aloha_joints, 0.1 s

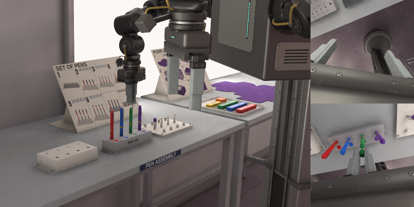R joints 75 83 -97 125 -72 -14 6, 307 -485 1038, -1 0 -100, -83 -55 0, 11. L joints -31 134 26 119 -60 25 148, 435 414 1270, 0 0 -100, 0 -100 0, 110. Torso joints 936. Base. Camera 730 1197 1465, -29 -93 -25, -96 29 3
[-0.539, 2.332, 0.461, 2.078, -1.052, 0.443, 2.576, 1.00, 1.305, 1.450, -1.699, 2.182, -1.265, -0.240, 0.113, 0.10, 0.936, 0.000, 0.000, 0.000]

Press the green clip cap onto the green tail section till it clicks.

[-0.539, 2.332, 0.460, 2.077, -1.052, 0.443, 2.575, 1.00, 1.279, 1.440, -1.711, 2.164, -1.230, -0.261, 0.098, 0.00, 0.936, 0.000, 0.000, 0.000]
